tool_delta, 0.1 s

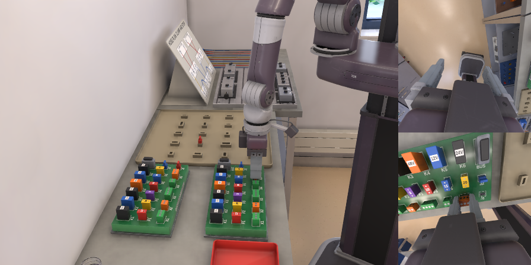R 129 588 891, 0 100 0, 12 0 99, 24. L 419 450 539, 0 100 0, -81 0 59, 94. Base. Camera 644, -2 46 89, 100 4 0

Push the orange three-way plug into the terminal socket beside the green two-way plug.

R500501513500500500476 L500500500500500500500 B500500500
